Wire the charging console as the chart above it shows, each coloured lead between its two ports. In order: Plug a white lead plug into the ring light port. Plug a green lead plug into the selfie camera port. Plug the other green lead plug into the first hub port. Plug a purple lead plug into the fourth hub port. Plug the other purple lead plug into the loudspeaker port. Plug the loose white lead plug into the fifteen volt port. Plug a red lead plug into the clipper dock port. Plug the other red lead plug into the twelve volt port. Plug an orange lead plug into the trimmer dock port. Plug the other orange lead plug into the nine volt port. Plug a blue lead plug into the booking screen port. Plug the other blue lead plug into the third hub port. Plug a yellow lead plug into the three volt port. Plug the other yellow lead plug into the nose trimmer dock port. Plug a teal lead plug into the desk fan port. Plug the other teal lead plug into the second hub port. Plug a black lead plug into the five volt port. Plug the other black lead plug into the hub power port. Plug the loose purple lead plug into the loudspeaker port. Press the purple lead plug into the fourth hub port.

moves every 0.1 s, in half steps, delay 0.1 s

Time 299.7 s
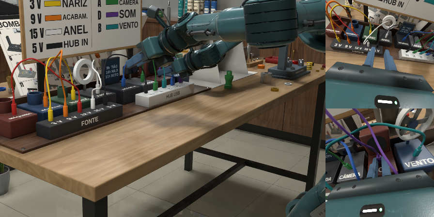C516 R500580638425540553558501581012e601524638 L483554535433550554563501578026e550516437

R504522499
R502516499
R502510499
R502504499
R500498500e501488502
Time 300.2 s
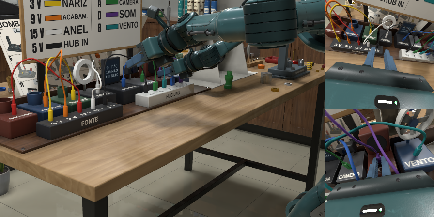C516 R500580638426540553558501581012e601524638 L483554535433550554563501578026e550516437

R500496500e498486499
Re500492500
hold
hold
R502496499501500502514
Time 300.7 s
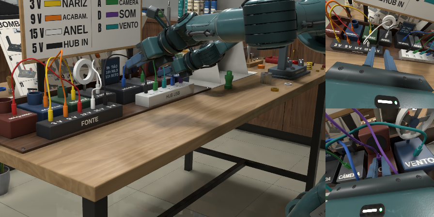C516 R500580638426542553558501581012e601522638 L483554535433550554563501578026e550517437

R502496499501500502509
hold
hold
R502502499
R512492492
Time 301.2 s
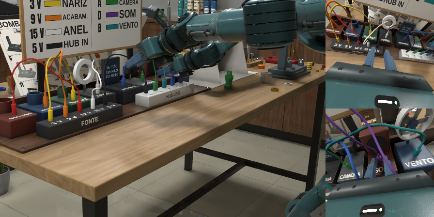C516 R500580638426542553558501581021e601522638 L483554535433550554563501578026e550516437

R523480485
R529476479
R533480476
R536484475
R538486472
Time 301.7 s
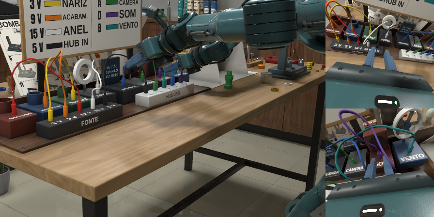C516 R507575633426542553558501581021e603519642 L483554535433550554563501578026e550516437

R542490471e504484507
R543494469
R547498468
R548498465
R546492466
